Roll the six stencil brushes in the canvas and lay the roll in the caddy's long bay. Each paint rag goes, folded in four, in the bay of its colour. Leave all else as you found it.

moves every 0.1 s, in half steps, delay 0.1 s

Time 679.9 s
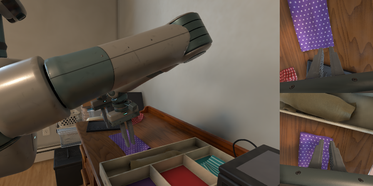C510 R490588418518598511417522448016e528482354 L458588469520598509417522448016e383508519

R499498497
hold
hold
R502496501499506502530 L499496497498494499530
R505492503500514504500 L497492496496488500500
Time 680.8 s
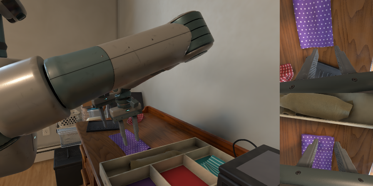C510 R492586420515599507409517461046e528483353 L458586469519598508426519436046e382507519

R520486513498542512500 L500486491492458498500
R521486516497544514500e503506499 L500488491491458500500
R521490516498544512500 L500490491491458500500
R521492516498542512500 L502492492491458500500
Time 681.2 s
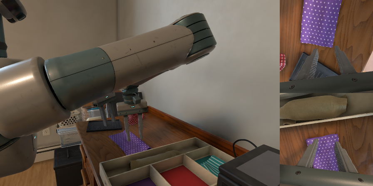C510 R496583423508600502401508487046e529483352 L458584468517598508446516417046e384506519

R521496516498542512500 L503494490492458498500e510494499
R522496519498542512500 L504496489492458498500
R524498522495544509500 L508498486492458498500
R523500529494544506500 L511500483494458499500
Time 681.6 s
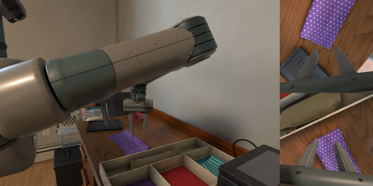C510 R500583426500600499401500514046e530486353 L459583466516598507470512405046e386506518

R522504535495544504500 L517502482496458500500
R521504541495544504500 L520504479496458500500
R519506545495544504500 L523506474496456500500
R513508546494544503500 L524508472494456499500
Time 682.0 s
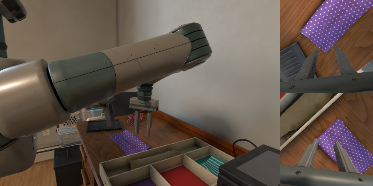C510 R504583432496600496408498538046e528488357 L461583464515599508494509401046e391506517

R506510547494544503500 L527510467495458497500
R499514547494544503500 L531512464495458497500e562500482
R486518550495544504500 L536520460495458497500e568506480
R474526552496542503500 L539528458495458497500
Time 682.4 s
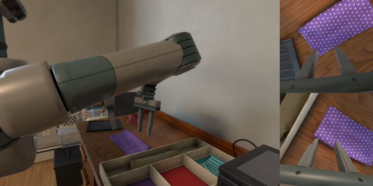C510 R506585441492599493422498563046e525492366 L466586459514599508521505402046e401506515

R464538558496538500500 L541538454495462497500
R458548564496532500500 L542542452495466497500
R460544556498524499500 L535540457496474498500
R471534541500518500500 L527530467497480496500
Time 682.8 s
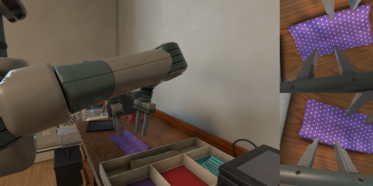C510 R499593454488599492442500581046e517500380 L475593450513599508547501412046e418511510

R482518520501510498500 L515516481
R492506507 L506506489
hold
L499498497500500500500
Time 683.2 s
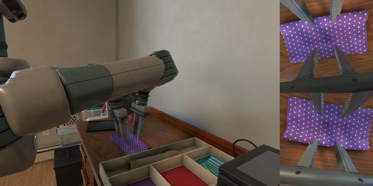C510 R496597458488599492447500585046e515502383 L478596447513599508553500415046e421513508

hold
hold
hold
hold
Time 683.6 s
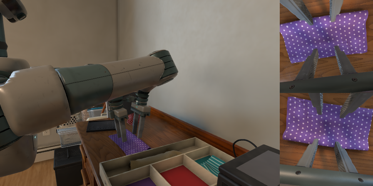C510 R496597458488599493447500585046e515502383 L478596447513599508553500415046e421513508

hold
R500510496 L499510497
R498520495 L497522496
R498528495 L497530496
R499528497 L499528497
R498520499 L499518497
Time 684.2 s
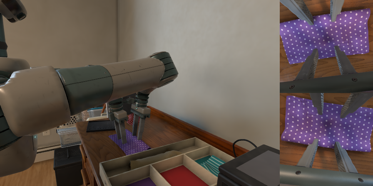C510 R496600458488599493447500585046e515504383 L477600447513599508553500415046e421517508

L499508497
hold
hold
hold
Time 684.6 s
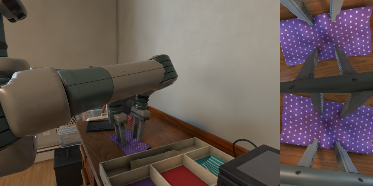C510 R496602458488599493447500585046e515505384 L477602447513599508553500415046e421518508

hold
hold
R499496497 L499498497
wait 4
R499500497 L501500498
R499504497 L501504498
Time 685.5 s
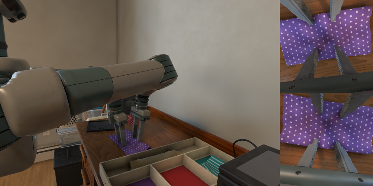C510 R496602458488599493447500585046e515505384 L477602447513599508553500415046e421518508

R499506497 L501506498
R499508497 L499506497
R499508497 L499506497
R497508496
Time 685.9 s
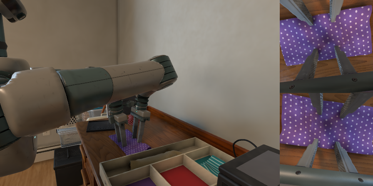C510 R496603458489599493447500585046e515506384 L478603447513599508553500415046e421518508

hold
R497508496499500502500
hold
R499506497
hold
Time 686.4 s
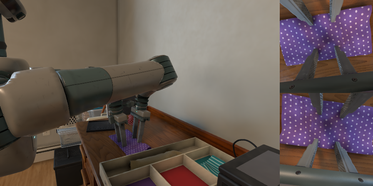C510 R496603458488599493447500585046e515506384 L478603447513599508553500415046e421518508

hold
R497506496500500500490 L499506497500500500490
R497506496500500500490 L499506497500500500490
R500506496500500500490 L498506499500500500490
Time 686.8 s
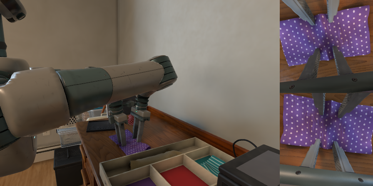C510 R496603458488599493447500585036e515506384 L478603447513599508553500415036e421518508

R500506496499500502490 L498506499500500500490
R500506496499500502490 L498504499500500500490
R499506497500500500490 L498504499500500500490
R499506497500500500490 L499506497500500500492
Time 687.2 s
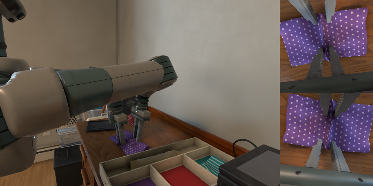C510 R496603458488599493447500585016e515506384 L478603447514599508553500415017e421518508

R497506496500500500492 L499506497500500500491
R499506497500500500492
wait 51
R499500497 L501500498
hold
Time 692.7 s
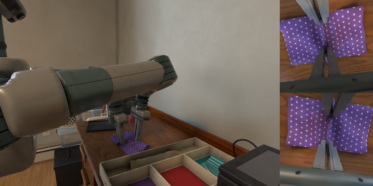C510 R496603458488599493447500585007e515506384 L478603446514599508553500415007e421518508

hold
L499500497500500500495
R499498497 L499498497
hold
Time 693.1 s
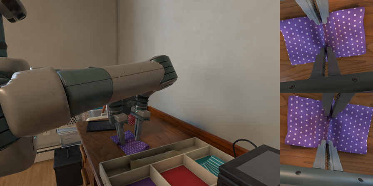C510 R496603458488599493447500585006e515506384 L478603446513599508553500415004e421518508

hold
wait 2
R499498497500500500497 L499500497500500500509
hold
hold
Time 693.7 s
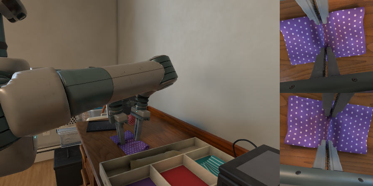C510 R496603458488599493447500585005e515506384 L478602446513599508553500415005e421518508

hold
hold
R499500497500500500509
hold
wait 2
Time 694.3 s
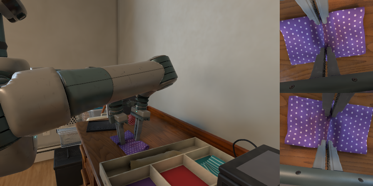C510 R496603458488599492447500585006e515506384 L478603446513599508553500415005e421518508

hold
hold
R499498497500500500490 L499500497500500500490
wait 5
R499494497 L498494499
R499488497 L497486501
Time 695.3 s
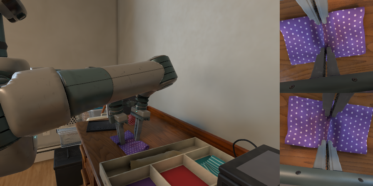C510 R496603458488599492447500585004e515506384 L478602446513599508553500415004e421518508

R499472497502500501500 L497470501502498501500
R499456497 L498456499
R499442497 L499442497
R497438496 L500438496
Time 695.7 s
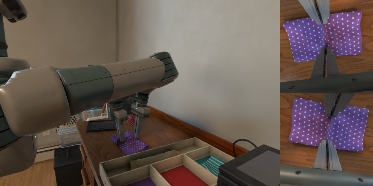C510 R496597458488599493447500585004e515503383 L478597447513599508553500415004e421515508

R496434495 L500434496
R496432495 L500434496
R497432494 L499434497e496458495
R499434490 L500436496e496456495
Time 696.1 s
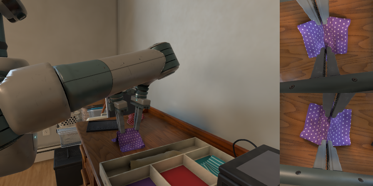C510 R495585457488599493447500585004e515496381 L478585446513599508553500415004e420508508

R500436488 L499436493
R501436487499502502500 L500436491498502499500
R501436482 L500438484
R501438478 L502440480496502498500
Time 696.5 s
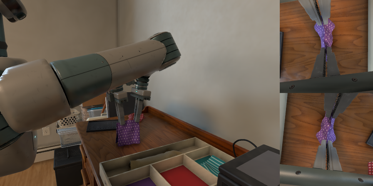C510 R496574456488599493448500585004e515489378 L478574446513599508553500415004e419500507

R500442475500502500500 L499444477
R502450476 L499450477496502498500
R500460479 L499462481
R499472486 L500472484
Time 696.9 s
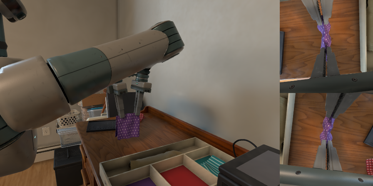C510 R496564452487599493449500586004e516482374 L478564442515599506552497415004e419494506

R500484491
hold
R500498496 L499498497
L499498497
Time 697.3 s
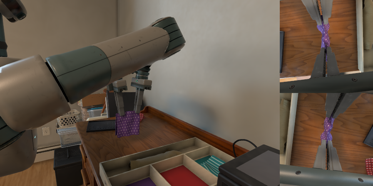C510 R496561451487599493449500586004e516480372 L478561441514599505552497414004e419492505

hold
hold
hold
hold
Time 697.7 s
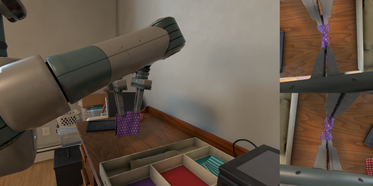C510 R496561451487599493449500586004e516480372 L478561441515599505552497414004e419492505

hold
hold
hold
hold
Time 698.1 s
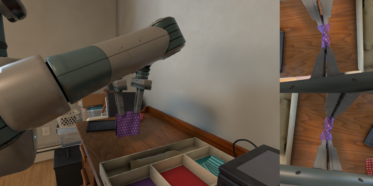C510 R496561451487599493449500586004e516480372 L478561441515599505552497414004e419492505

hold
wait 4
R499496490 L499498490
R496494482 L498496483
R495492472500502500500 L496494475
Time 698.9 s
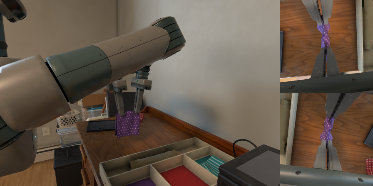C510 R496561450487599493449500586004e516480371 L478561440515599505552497414004e420492505

R493492467 L492492468500502500500
R493492459 L492492461
R493490455 L492492457
R494490453 L492492452e529482477
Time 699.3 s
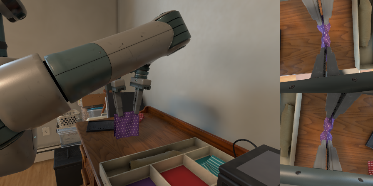C510 R494560443487599493450500586004e519477366 L476560433515599505551497414004e424490502

R495492451500502500500 L493492451
R495494451 L494494449498502499500
R495494451 L495494451
R496494452e513486464 L495494451
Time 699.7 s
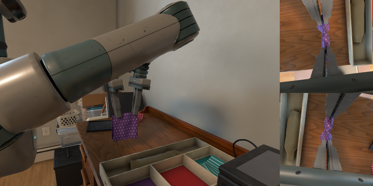C510 R494559435488599493450500587004e522474358 L475559425515599505550497414004e430487497

R496496452e510486465 L496494452499502502500
R497496451500502500500 L496496452
R498498453 L498498453
R499496452 L499498452
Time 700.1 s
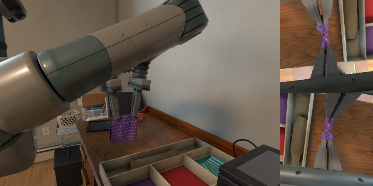C510 R493558426488599494451500587004e524471351 L475558416514599505549497413004e436484492

R499498452 L499498452
R500498450 L499498452498502499500
R500498450497502501500 L500500450
R500500450 L500500450
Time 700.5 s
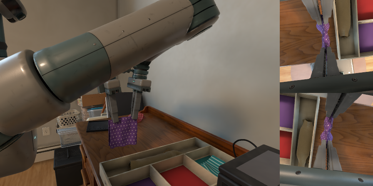C510 R494558417488599494451500587004e526470343 L475558408514599504549496413004e442483485

R500500450 L501500448
R501502448 L501500448
R501500448 L501500448499500497500
R503502449498500499500 L504500452
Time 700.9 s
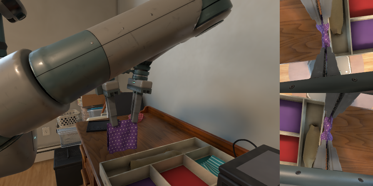C510 R494558409487599493452500588004e528469337 L476559399515599504549496413004e448482479

R504502452 L504500455
R506502455 L507502458498502499500
R506502460 L509504459
R508504465498500499500 L510508465
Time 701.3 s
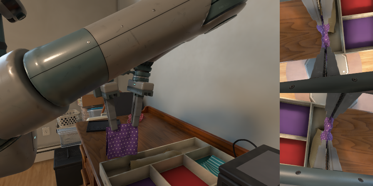C510 R495559401488599492452501588004e529469329 L477559391515599503548496413004e453481472

R508510468 L510512469498500499500
R511522472 L510522474496500498500
R512532474496500498500 L509532475
R512538474e508514493 L510538474496500498500
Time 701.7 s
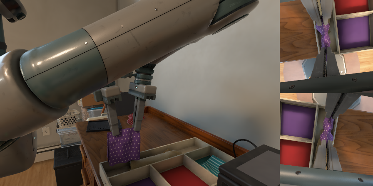C510 R497562395488599492452502588004e531470324 L479562385516599502548494413004e457482467

R512538474496500498500 L510536469496500498500
R511534472 L513534468
R513530468496500498500 L514530467497500496500
R516526467 L516528467496500495500
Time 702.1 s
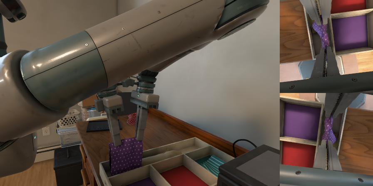C510 R500570389489599489452504588004e533473321 L482570379517599501548493413004e463488461

R517524466496500498500 L518524467495500497500
R517522464495500497500 L518522467495500497500
R518522462 L518520467495500497500
R518520462495500497500 L517520466
